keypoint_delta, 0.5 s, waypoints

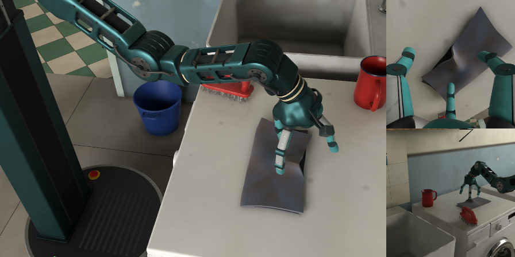R 171 744 676, 3 100 -5, -100 3 6, 114, tips 0 -85 152, 59 34 153, -37 21 152. Camera 807, -5 70 71, 100 7 0

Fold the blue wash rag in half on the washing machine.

R507500502518498517488502497t500501500i500500500m479512501
